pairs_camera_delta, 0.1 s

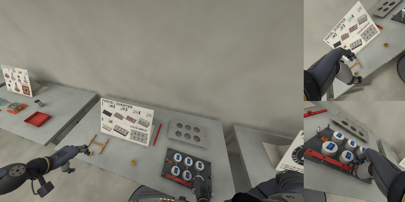R 233 484 580, -4 60 80, 42 -71 56, 3, tips 14 37 125, 24 54 125, 7 56 126, -10 43 56, -22 42 51. L -348 291 490, 0 70 72, -40 66 -64, 63, tips 15 -8 124, 24 -86 125, 6 -85 125, -10 -40 66, -22 -39 59. Base. Camera 799, 0 -70 -71

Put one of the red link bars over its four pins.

R: position x=+0 y=+0 z=+0 grip=+4 thumb thumb_x=+0 thumb_y=-2 thumb_z=+0 index index_x=+0 index_y=+3 index_z=+0 middle middle_x=+0 middle_y=+3 middle_z=+0 ring ring_x=+0 ring_y=-1 ring_z=+1 little little_x=+0 little_y=+0 little_z=+0 | L: position x=+0 y=+0 z=+0 grip=+1 thumb thumb_x=+0 thumb_y=+0 thumb_z=+0 index index_x=+0 index_y=+0 index_z=+0 middle middle_x=+0 middle_y=+0 middle_z=+0 little little_x=+0 little_y=+0 little_z=+0 | base forward=+0 left=+0 turn_left=+0.0
